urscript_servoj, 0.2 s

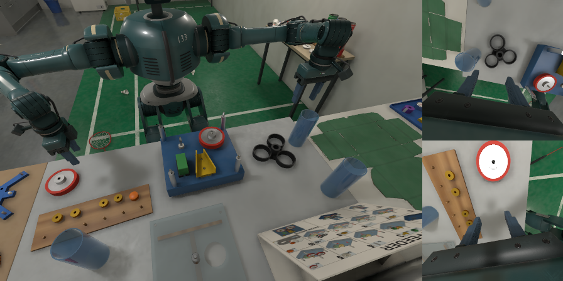R joints 116 93 -114 128 -90 92 -58, 314 -384 169, 0 0 -100, -100 -5 0, 52. L joints 105 73 -85 98 97 -108 22, 417 412 292, 0 0 -100, -7 -100 0, 60. Torso joints 358. Base. Camera 826 -76 693, -62 22 -76, 32 95 1
servoj([2.0179, 1.6200, -1.9908, 2.2257, -1.5716, 1.6001, -1.0131]) # right
rq_move(135) # right
servoj([1.8317, 1.2810, -1.4822, 1.7163, 1.7010, -1.8931, 0.3887]) # left
rq_move(117) # left
set_torso([0.358])
set_base([0.000, 0.000, 0.0000])

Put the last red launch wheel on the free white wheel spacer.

servoj([2.0428, 1.7395, -1.9943, 2.1533, -1.6152, 1.6477, -1.1944]) # right
servoj([1.8381, 1.2764, -1.4791, 1.7109, 1.7032, -1.9024, 0.3890]) # left
set_torso([0.354])
set_base([0.000, 0.000, 0.0003])
